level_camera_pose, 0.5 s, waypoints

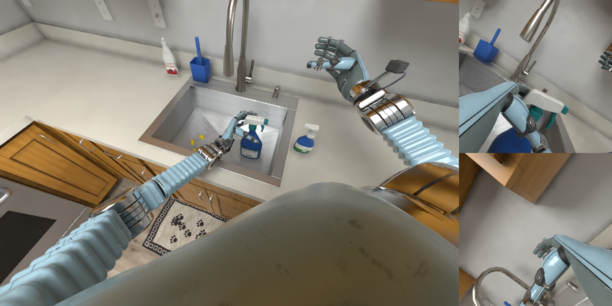R 252 241 486, -89 0 46, 46 0 89, 108, tips 16 22 126, 25 155 128, 7 155 128, -11 156 123, -28 154 104. L 104 519 449, 95 30 1, -1 6 -100, 108, tips 16 -21 127, 25 -155 127, 7 -155 127, -11 -156 122, -28 -154 104. Camera 1482, 0 85 53, 100 0 0
R563560372411500546546500589108t500500500i500500500m500500500r500500500l500500500 L526630362595530501499506400108t500500500i500500500m500500500r500500500l500500500

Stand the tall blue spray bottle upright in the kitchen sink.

Rt500500499i500499500m500500499l500501499 L524627361t500501500l500498499
